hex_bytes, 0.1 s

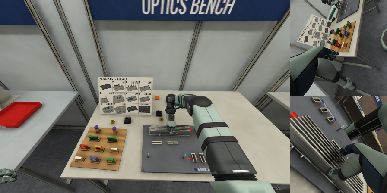R 167 614 393, -4 100 1, -3 1 -100, 42, tips 13 11 105, 20 66 105, 6 66 105, -9 36 47. L -524 487 63, 0 100 0, -66 0 -75, 81, tips 13 10 103, 18 -89 104, 3 -89 105, -11 -90 102. Base. Head -13 40. Camera 668, 0 65 76, 100 0 0

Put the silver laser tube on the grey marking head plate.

7FD8057F97FD8037F7A2A7F377280D80184D7FF80C84D80B800800800800807801800800800000800800800800800800800800800800800800800800800800800
